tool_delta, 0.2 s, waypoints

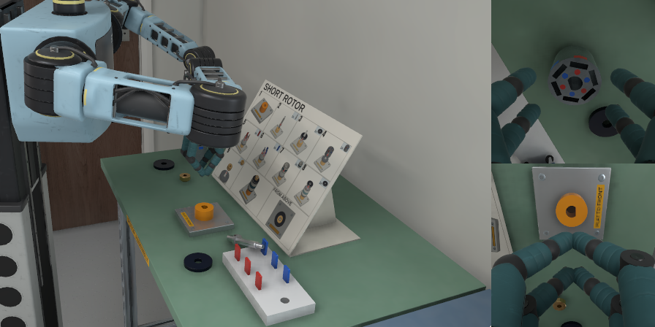R -72 543 1136, -1 100 -1, -90 -2 -43, 0, tips 19 -6 130, 19 5 130, -19 6 132, -19 -5 132. L -107 599 1474, 0 100 0, 8 0 -100, 62, tips 19 39 131, 19 -39 131, -19 -39 131, -19 39 131. Base. Camera 677, 2 42 91, 100 -5 0

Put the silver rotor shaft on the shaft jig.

R505499501501501499500t500506496i500489494m500486492r500513492 L500500500500500500501t500500500i500500500m500500500r500500500
